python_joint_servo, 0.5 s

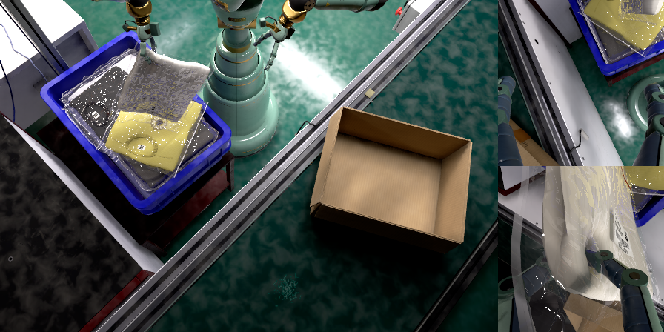R joints 96 75 -59 128 89 -93 -110, 359 -237 609, 50 7 -86, -83 33 -45, 4, tips 0 -14 96, 0 1 94. L joints 116 51 -79 115 106 -71 81, 384 61 666, 37 -51 -78, -93 -27 -26, 83, tips 0 50 96, 0 -49 97. Torso joints 385. Camera 974 -11 1486, -33 4 -94, 2 100 4
right.servo_j([1.672, 1.315, -1.037, 2.240, 1.549, -1.631, -1.913])
right.gripper.move(0.004)
right.move_thumb(0.000, -0.014, 0.096)
right.move_index(0.000, 0.001, 0.094)
left.servo_j([2.033, 0.884, -1.374, 2.002, 1.843, -1.240, 1.413])
left.gripper.move(0.083)
left.move_thumb(0.000, 0.050, 0.096)
left.move_index(0.000, -0.049, 0.097)
torso.move(0.385)

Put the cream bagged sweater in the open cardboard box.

right.servo_j([1.693, 1.037, -1.072, 2.172, 1.520, -1.477, -1.905])
right.gripper.move(0.000)
right.move_thumb(0.000, -0.001, 0.090)
right.move_index(0.000, -0.013, 0.086)
left.servo_j([1.901, 0.848, -1.314, 1.995, 1.856, -1.077, 1.039])
